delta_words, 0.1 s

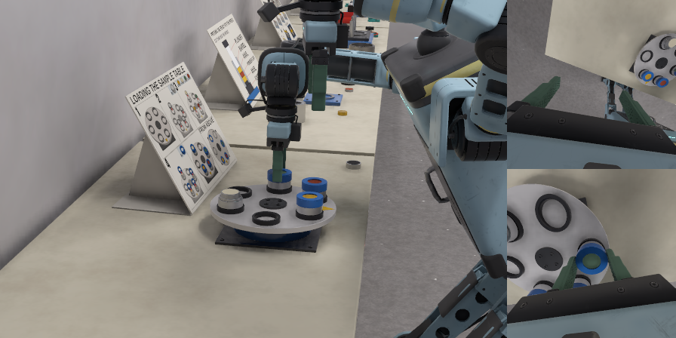R 67 588 1792, -1 100 -1, 15 1 99, 53. L 107 304 1335, 0 100 0, 2 0 100, 110. Base. Camera 688, 1 31 95, 100 -2 0

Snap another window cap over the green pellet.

R left 1 down 3 away 1 tipaway 0 open 15 L left 2 B500500500
